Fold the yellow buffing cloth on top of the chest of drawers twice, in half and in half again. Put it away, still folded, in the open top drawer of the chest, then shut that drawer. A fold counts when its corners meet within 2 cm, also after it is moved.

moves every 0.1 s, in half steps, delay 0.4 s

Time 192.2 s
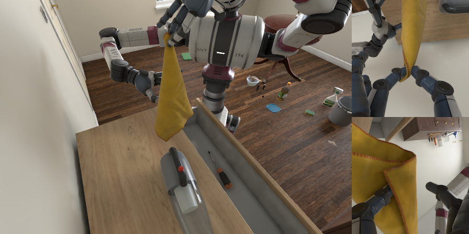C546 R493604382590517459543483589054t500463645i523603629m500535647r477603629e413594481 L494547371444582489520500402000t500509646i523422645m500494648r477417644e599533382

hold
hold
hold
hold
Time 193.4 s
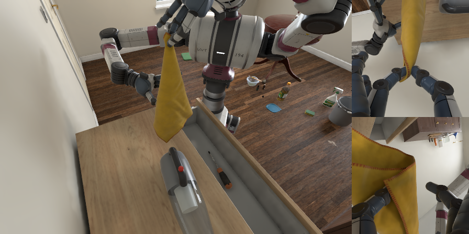C546 R492606382590517459544483588054t500463645i523603629m500535647r477603629e413595481 L494547371444582488520500402000t500509646i523422645m500494648r477417644e599533382

R496500496t500505500m500495500
R496500496t500505500m500495500
R496500496t500505500m500495500
R496502494t500505500m500495500
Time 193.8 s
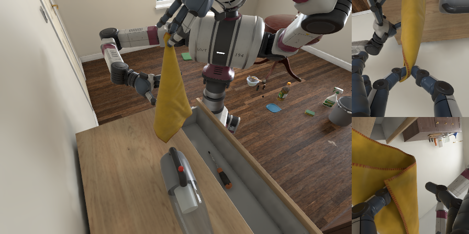C546 R492606382590517459544483588050t500465645i523603629m500533647r477603629e413595481 L494547371444582488520500402000t500509646i523422645m500494648r477417644e599533382

R494502494t500505500m500495500
R494502496t500505500m500495500
R496500496t500505500m500495500
R496500496t500505500m500495500
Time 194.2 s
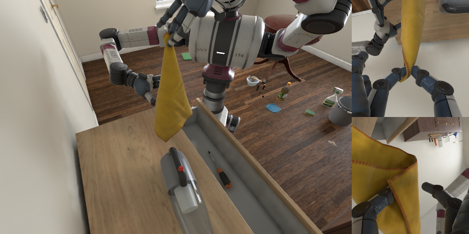C546 R491607381590517459544483588037t500471645i523603629m500526647r477603629e413595480 L494547371444582488520500402000t500509646i523422645m500494648r477417644e599533382

R496500494t500505500m500495500
R494502494t500505500m500495500
R494502494t500505500m500495500
Rt500505500m500495500
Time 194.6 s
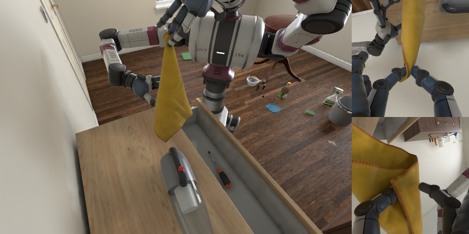C546 R490607380590517459543483589027t500476645i523603629m500521647r477603629e413595480 L494547371444582488520500402000t500509646i523422645m500494648r477417644e599533382

R498500496t500505500m500495500
R498500494t500505500m500495500
Rt500505500m500495500
R498502496t500505500m500495500
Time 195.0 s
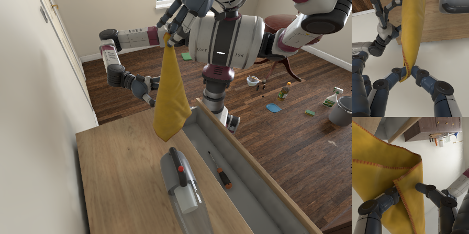C546 R489607379590517459544483588015t500482645i523603629m500515647r477603629e414595479 L494547371444582488520500402000t500509646i523422645m500494648r477417644e599533382

Rt500505500m500495500
Rt500505500m500495500
Rt500505500m500494500
Rt500505500m500493499
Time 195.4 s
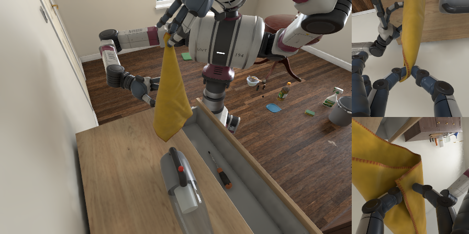C546 R489607378590517459544483588005t500487645i523603629m500510647r477603629e414595478 L494547371444582488520500402000t500509646i523422645m500494648r477417644e599533382

Rt500506500
Rt500512494i500499501m500481490r500498501
Rt500523487i500496504m500466478r500495504
Rt500530480i500493506m500455466r500494505
